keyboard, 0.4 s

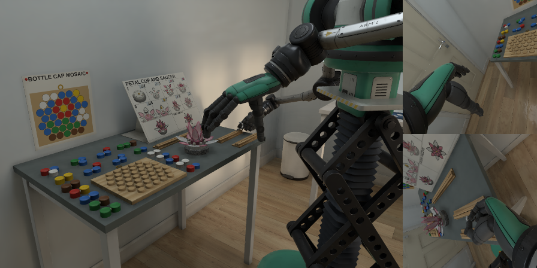R 194 418 1370, -55 6 -83, -49 78 38, 0, tips 18 37 106, 19 54 108, 7 44 68, -10 41 60, -22 41 55. L 70 200 591, -14 99 -1, 99 14 8, 96, tips 15 12 123, 21 -106 124, 4 -106 125, -13 -107 122, -28 -104 102. Base. Camera 476, 0 32 95, 100 -1 0

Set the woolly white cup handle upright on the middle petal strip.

R> f5 i1 j1
